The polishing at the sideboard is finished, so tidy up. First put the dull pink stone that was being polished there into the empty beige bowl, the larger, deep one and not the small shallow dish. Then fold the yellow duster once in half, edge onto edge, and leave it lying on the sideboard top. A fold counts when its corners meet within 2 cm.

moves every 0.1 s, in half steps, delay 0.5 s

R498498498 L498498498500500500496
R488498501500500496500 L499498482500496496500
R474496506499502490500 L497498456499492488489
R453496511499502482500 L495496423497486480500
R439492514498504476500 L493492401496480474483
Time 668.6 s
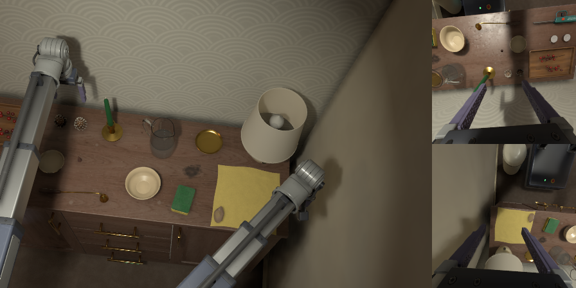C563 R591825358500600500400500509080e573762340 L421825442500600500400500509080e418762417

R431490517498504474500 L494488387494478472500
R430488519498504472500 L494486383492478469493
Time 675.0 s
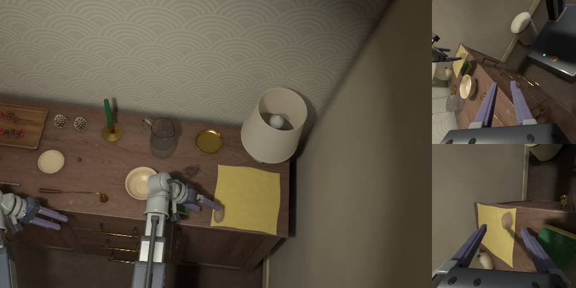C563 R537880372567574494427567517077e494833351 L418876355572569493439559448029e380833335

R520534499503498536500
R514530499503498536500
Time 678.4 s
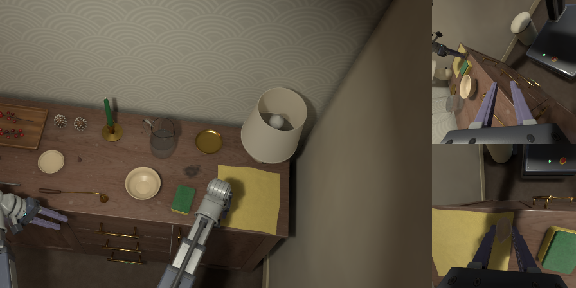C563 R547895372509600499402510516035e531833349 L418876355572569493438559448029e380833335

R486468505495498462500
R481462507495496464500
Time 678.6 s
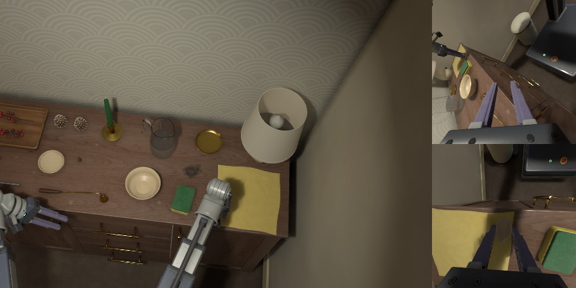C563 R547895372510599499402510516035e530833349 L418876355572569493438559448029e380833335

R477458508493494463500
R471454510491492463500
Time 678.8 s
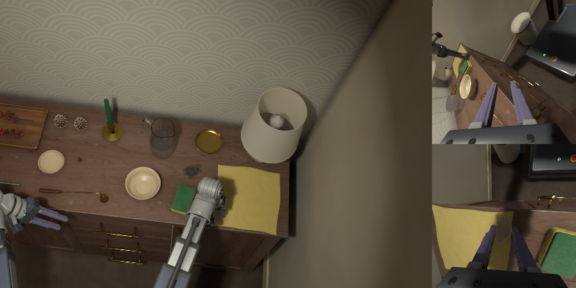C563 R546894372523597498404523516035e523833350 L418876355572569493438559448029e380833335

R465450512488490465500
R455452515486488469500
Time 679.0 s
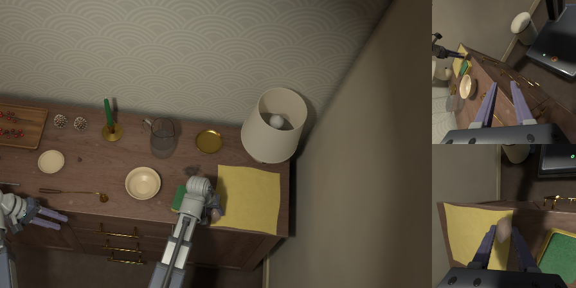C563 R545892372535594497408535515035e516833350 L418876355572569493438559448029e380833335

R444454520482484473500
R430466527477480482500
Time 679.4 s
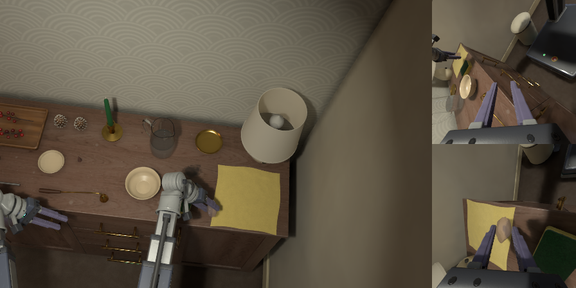C563 R540884374558581494419559509035e501833353 L418876355572569493438559448029e380833335

R405494533472474500500
R405496535472474502500
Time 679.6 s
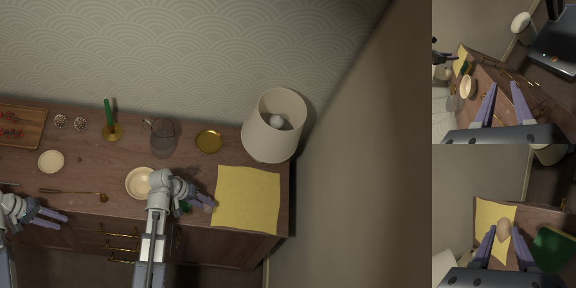C563 R536879375567574494426568503035e493833354 L418876355572569493438559448029e380833335

R403498535472476502500
R403498535472476504500
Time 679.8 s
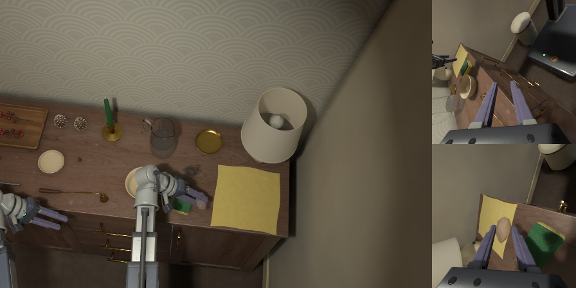C563 R531876377572569493431572496035e484833357 L418876355572569493438559448029e380833335

R403500535472476504500
R412500532474478504500 L500498498
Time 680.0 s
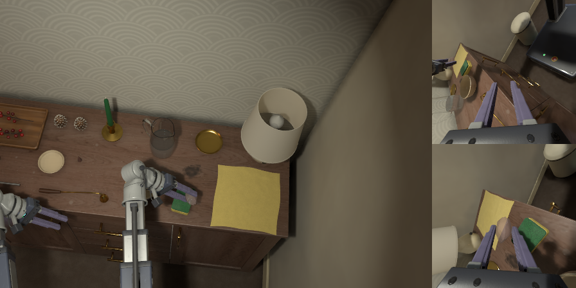C563 R520874381575566493435573480035e476833360 L418876355572569493438559448029e380833335

R420500528478480504500
R434500523482484505500
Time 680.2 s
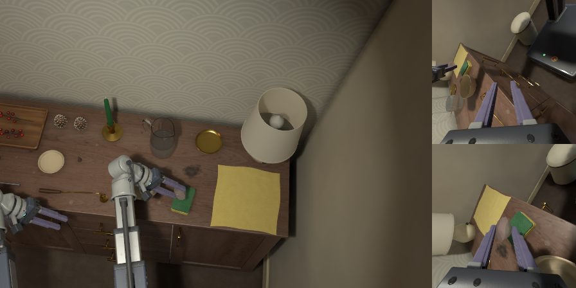C563 R510874385576565494437570467035e467833364 L418876355572569493438559448029e380833335

R451500517486488503500
R473500510492492501500
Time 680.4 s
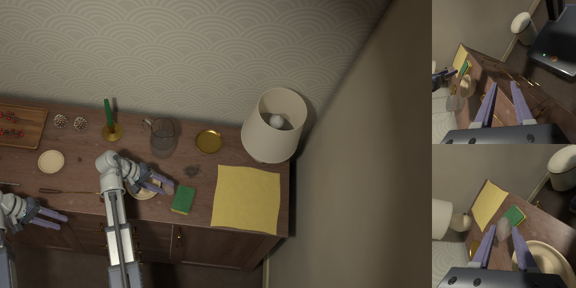C563 R502874387576565493439567458035e459833368 L418876355572569493438559448029e380833335

hold
hold
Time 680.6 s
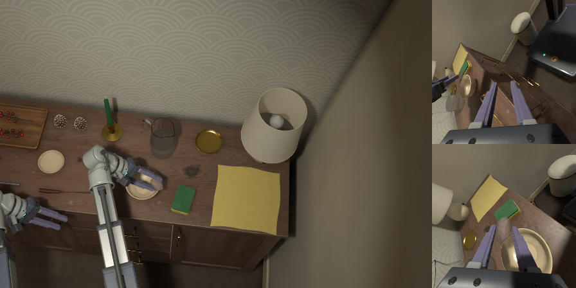C563 R490874391575565493443560444035e451833372 L418876355572569493438559448029e380833335

hold
hold
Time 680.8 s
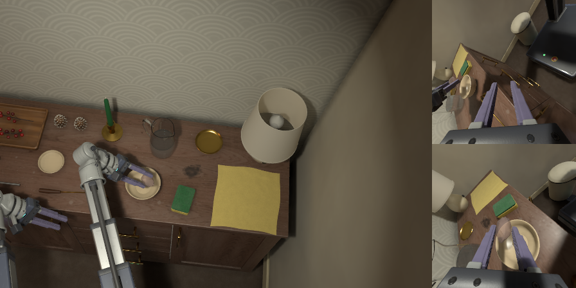C563 R483874394575566493446555436035e444833375 L418876355572569493439559448029e380833335

hold
R502498500
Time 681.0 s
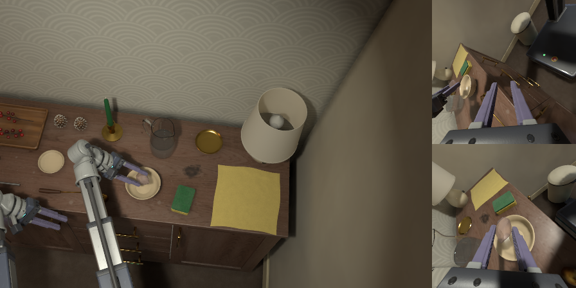C563 R480874395575566493448553433035e441833376 L418876355572569493439559448029e380833335

hold
hold
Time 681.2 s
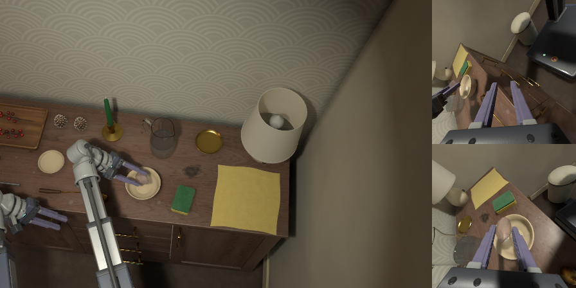C563 R479875395575566493448552432035e441833376 L418876355572569493439559448029e380833335

R502498498
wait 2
R504512500501500510500
R506528500501500520500
R506540500502500528500
R504544500504500532500
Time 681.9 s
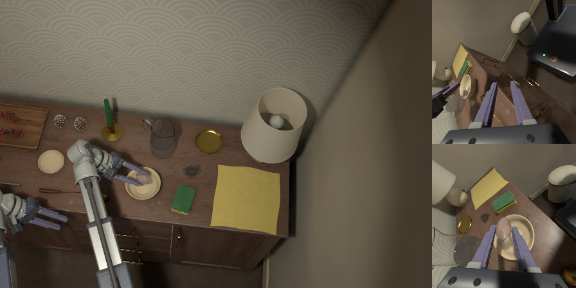C563 R480874395575566493448552433035e442833376 L418876355572569493439559448029e380833335

R504544500504500534500
R502540500504500534500
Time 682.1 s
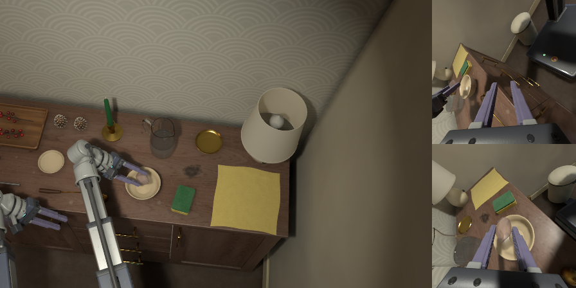C563 R480874395575566493448552433035e442833376 L418876355572569493439559448029e380833335

R500536500504500534500
R500532500504500534500
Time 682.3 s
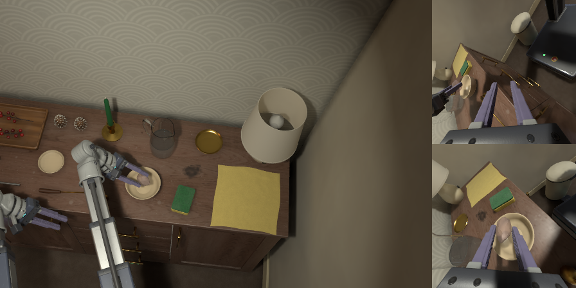C563 R481878395569572494444548433035e444833376 L418876355572569493439559448029e380833335

R498526500504500532500
R498520500504500528500
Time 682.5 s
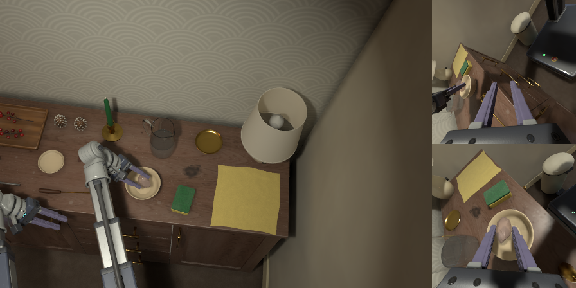C563 R481883395560579495439542433035e449833375 L418876355572569493439559448029e380833335

R498514500502500522500
R500510500503500518516
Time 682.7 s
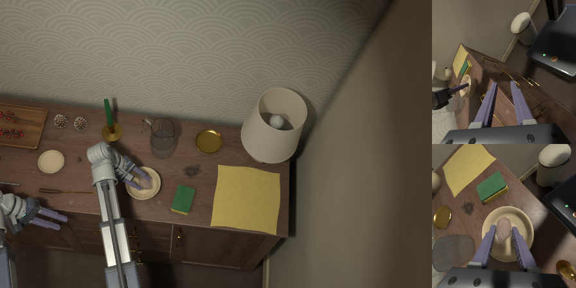C563 R481887396551586495434535434035e454833374 L418876355572569493439559448029e380833335

hold
R500502500500500504500
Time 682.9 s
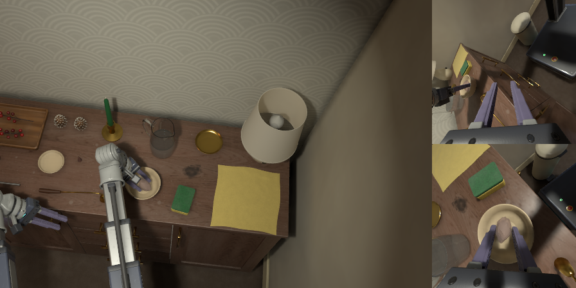C563 R481890396540591496430528434035e460833374 L418876355572569493439559448029e380833335

hold
hold
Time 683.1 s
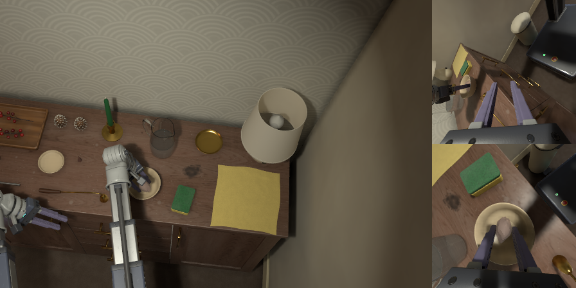C563 R481893396532595497428522434035e465833373 L418876355572569493439559448029e380833335

hold
hold
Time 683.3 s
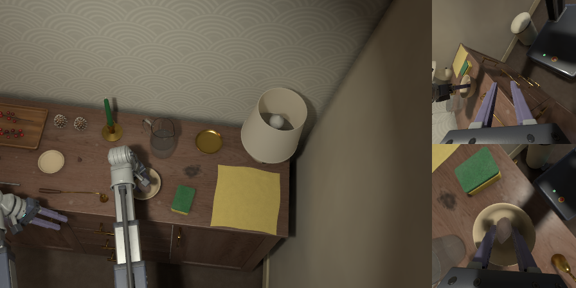C563 R481893396526597498427519435035e468833372 L418876355572569493439559448029e380833335

L500498500
hold
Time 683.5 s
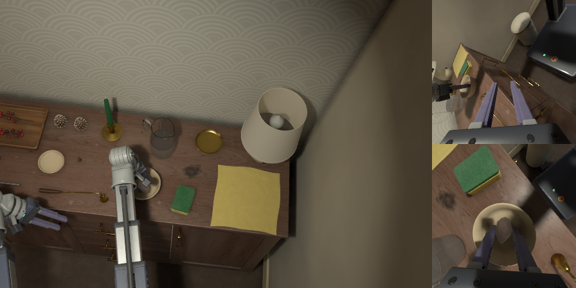C563 R481893396525597498427518435037e469833372 L418876354572569493439559448029e380833335

hold
hold
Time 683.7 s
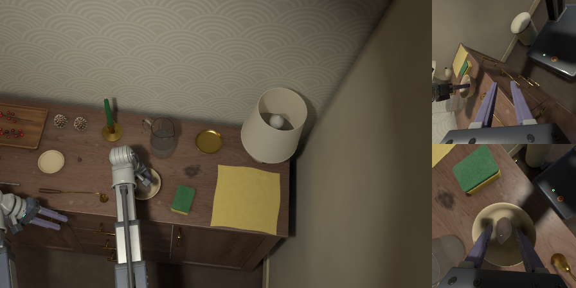C563 R481894396525597498427518434051e469833372 L418877355572569493439559448029e380833335

hold
R502492500499500490500
R502484498498500478500
R504474498498500468500
R508466497497500464500
R512460497495498462500
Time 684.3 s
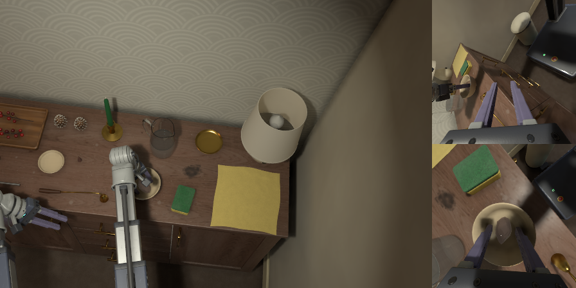C563 R481894396525597498427518434051e469833372 L418876355572569493438559448029e380833335

R514456497495498462500 L506498500
R525450494495496462500 L528498502494494502500
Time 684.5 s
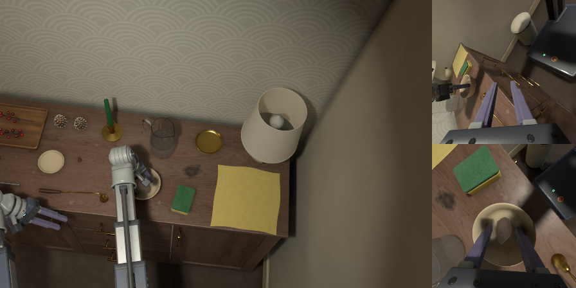C563 R481893396527596497427519434051e468833373 L418876355572569493438559448029e380833335

R537448489493496463500 L554498506486488501500
R564460478488492473500 L584498508480480503500
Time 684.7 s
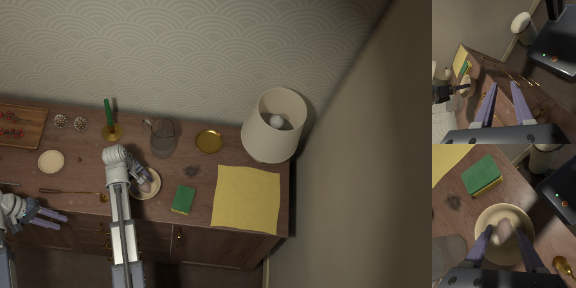C563 R481891395537593497429526434051e463833373 L418876355572569493439559448029e380833335

R588474470485488485496 L603498511476476502500
R605488463484486495500 L613498512474474502500
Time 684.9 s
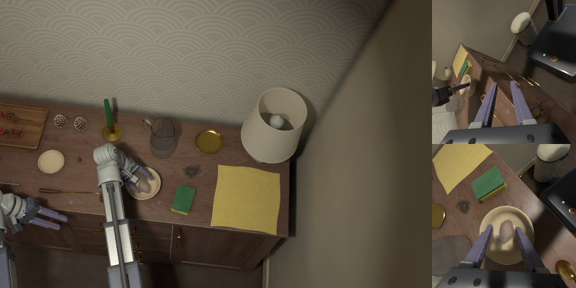C563 R482888395549587495434534433051e457833374 L418876355572569493438559448029e380833335

R609494464484486499492 L613498512474476502500
R609498466484484501500 L613498514474476502500
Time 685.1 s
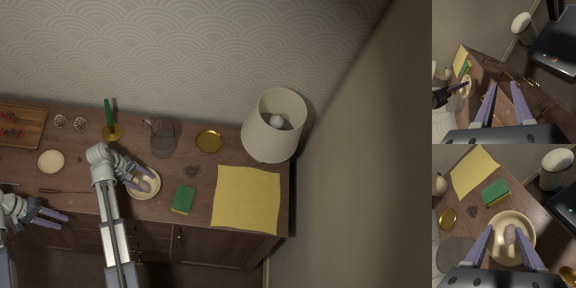C563 R484883395561579495440542432051e453833374 L420876355572569493439558446029e382833335

R607498465484484501491 L613496514474474502500
R607498463486484501500 L613496514476474502500
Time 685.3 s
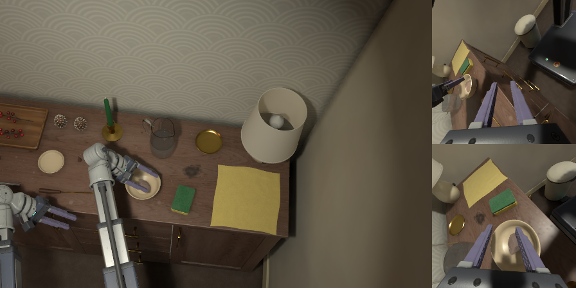C563 R487879394567574494444545430051e453833373 L425876356572569493441555441029e388833336

R607498463486486501497 L611498514476476502500
R607498463484486501500 L611498516476478502500
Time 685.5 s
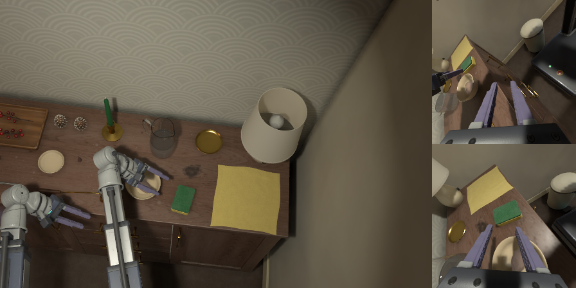C563 R500877390571571493450542424051e461833370 L439877357572569493447547429029e397833337

R605498465484486501500 L611498518478478502500
R605498465484484501500 L611498518480480503500
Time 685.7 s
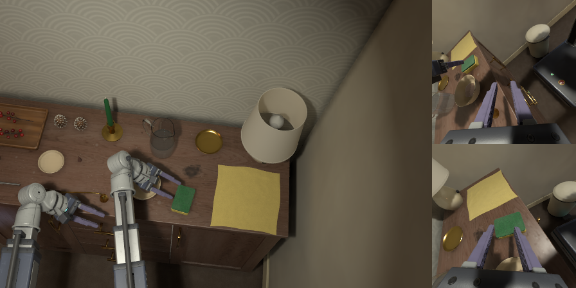C563 R511877386571570493454537419043e471833366 L450877359571570492453540421029e405833339

R605498465486484501495 L613498518482482503500
R607498465486486503500 L613498518484484503500
